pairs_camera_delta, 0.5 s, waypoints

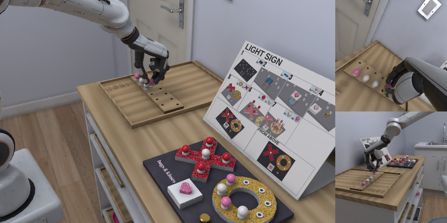R -62 -123 1204, 0 84 54, 88 -25 39, 12, tips 22 50 176, 34 84 178, 9 82 178, -15 60 80, -31 60 72. Base. Camera 639, 0 -84 -54

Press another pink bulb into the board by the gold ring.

position x=+35 y=+20 z=-81 rotation rx=+0.1 ry=-1.3 rz=-0.5 grip=-12 thumb thumb_x=+1 thumb_y=+19 thumb_z=-6 index index_x=-2 index_y=-8 index_z=-3 middle middle_x=-1 middle_y=-9 middle_z=-4 ring ring_x=+0 ring_y=+0 ring_z=+0 little little_x=+1 little_y=+0 little_z=+0 | base forward=+0 left=+0 turn_left=+0.0
